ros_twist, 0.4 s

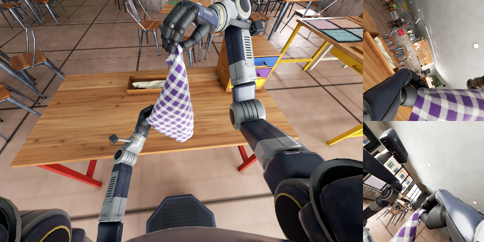R 423 -21 503, -47 68 -56, -32 46 83, 0, tips 15 47 121, 20 56 124, 4 54 124, -13 52 122, -28 54 109. L 474 40 238, 24 -90 36, -97 -26 -1, 0, tips 16 -48 121, 22 -57 125, 4 -53 124, -13 -51 122, -27 -53 110. Base. Head -6 54. Camera 106 -7 663, 58 -6 -81, -10 -100 0

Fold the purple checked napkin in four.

right_twist: {linear: {x: 0.000, y: 0.000, z: 0.000}, angular: {x: 0.00, y: 0.00, z: 0.00}}
right_gripper: {position: 0.000}
right_thumb: {thumb_x: 0.000, thumb_y: 0.000, thumb_z: 0.000}
right_index: {index_x: 0.000, index_y: 0.000, index_z: 0.000}
right_middle: {middle_x: 0.000, middle_y: 0.000, middle_z: 0.000}
right_ring: {ring_x: 0.000, ring_y: 0.000, ring_z: 0.000}
right_little: {little_x: 0.000, little_y: 0.000, little_z: 0.000}
left_twist: {linear: {x: 0.033, y: 0.039, z: 0.009}, angular: {x: 0.10, y: 0.05, z: -0.12}}
left_gripper: {position: 0.000}
left_thumb: {thumb_x: 0.000, thumb_y: 0.000, thumb_z: 0.000}
left_index: {index_x: 0.000, index_y: 0.000, index_z: 0.000}
left_middle: {middle_x: 0.000, middle_y: 0.000, middle_z: 0.000}
left_ring: {ring_x: 0.000, ring_y: 0.000, ring_z: 0.000}
left_little: {little_x: 0.000, little_y: 0.000, little_z: 0.000}
cmd_vel: {linear: {x: 0.000, y: 0.000}, angular: {z: 0.000}}
head: {pan: 0.00, tilt: 0.00}
